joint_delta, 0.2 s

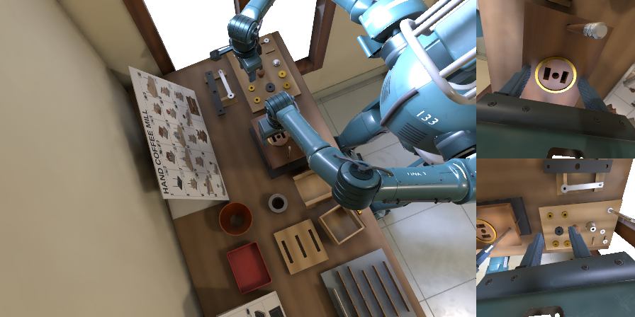R joints 81 70 -71 111 -89 101 -147, 410 -335 193, 0 0 -100, 14 -99 0, 44. L joints 104 -13 -113 77 -69 69 -6, 393 -136 112, 0 0 -100, 100 2 0, 84. Torso joints 384. Base. Camera 576 260 1241, -3 -31 -95, -93 37 -9

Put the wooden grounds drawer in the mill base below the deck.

L504501503501502503500500 B500500500
